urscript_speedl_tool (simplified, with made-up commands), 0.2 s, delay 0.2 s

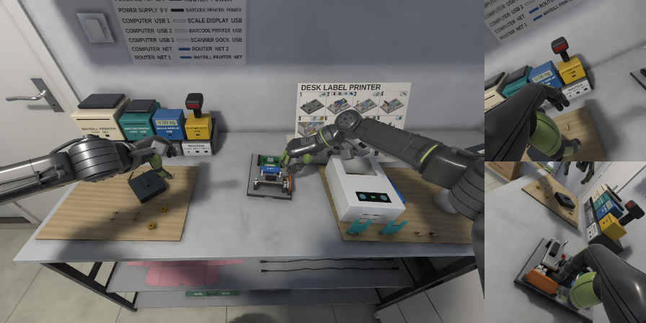R 165 482 464, -13 99 1, -98 -13 14, 4, tips 14 36 123, 22 55 125, 5 55 125, -10 43 56, -22 42 51. L -206 395 402, 22 95 24, 10 23 -97, 58, tips 15 -11 125, 24 -83 126, 7 -83 126, -10 -40 66, -22 -39 59. Base. Head 0 44. Camera 1380, 0 69 72, 100 0 0

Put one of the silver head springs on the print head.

right: speedl(in_tool([0.020, -0.060, -0.162, -0.05, 0.04, 0.63]), a=5)
right: rq_move(177)
right: set_thumb([0.005, -0.001, 0.000])
right: set_index([0.005, 0.002, 0.000])
right: set_middle([0.005, 0.002, 0.000])
right: set_ring([0.000, -0.011, 0.004])
right: set_little([0.005, -0.015, 0.017])
left: speedl(in_tool([-0.199, -0.128, -0.044, 0.03, -0.11, -0.52]), a=5)
left: rq_move(98)
left: set_thumb([0.000, 0.000, 0.000])
left: set_index([0.000, 0.000, 0.000])
left: set_middle([0.000, 0.000, 0.000])
left: set_ring([0.000, 0.000, 0.000])
left: set_little([0.000, 0.000, 0.000])
set_base([0.000, 0.000, 0.00])
set_head([0.00, 0.00])
